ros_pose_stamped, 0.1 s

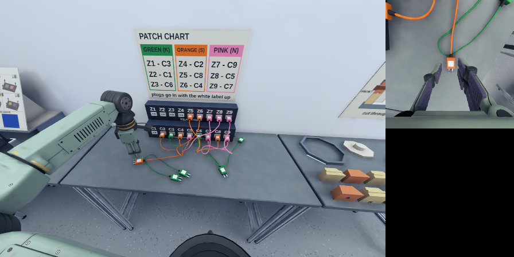R 531 375 919, 0 0 -100, -87 -49 0, 36. Base. Camera 238 26 1359, 75 23 -62, 30 -95 0
pose: {position: {x: 0.5308, y: 0.3752, z: 0.9194}, orientation: {x: 0.865, y: -0.503, z: 0.001, w: 0.001}}
gripper: {position: 0.0357}
base: {forward: 0.0000, left: 0.0000, turn_left: 0.000}

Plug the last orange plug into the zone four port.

pose: {position: {x: 0.5303, y: 0.3751, z: 0.9134}, orientation: {x: 0.864, y: -0.503, z: 0.001, w: 0.001}}
